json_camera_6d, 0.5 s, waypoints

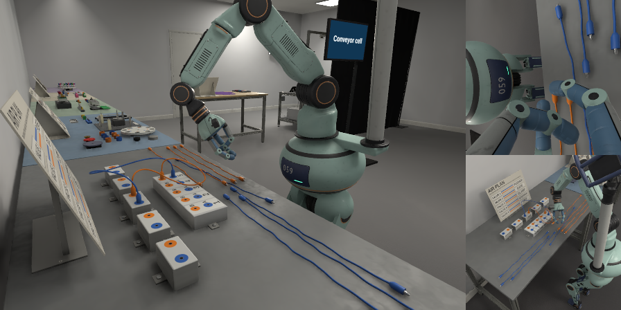R 3 -7 933, 65 75 13, -74 59 33, 26, tips 0 29 103, 15 8 147, -15 9 147. Base. Camera 390, 1 -95 -30
{"arm": {"position": [0.003, -0.007, 0.933], "rotation": [-0.167, 0.311, -0.936, -0.741, 0.587, 0.327], "gripper": 0.026, "thumb": [0.000, 0.029, 0.103], "index": [0.015, 0.008, 0.147], "middle": [-0.015, 0.009, 0.147]}, "base": [0.000, 0.000, 0.000]}

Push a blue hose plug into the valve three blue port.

{"arm": {"position": [0.076, 0.055, 0.870], "rotation": [-0.750, 0.188, -0.634, -0.501, 0.463, 0.731], "gripper": 0.026, "thumb": [0.000, 0.029, 0.103], "index": [0.015, 0.008, 0.147], "middle": [-0.016, 0.008, 0.146]}, "base": [0.000, 0.000, 0.000]}
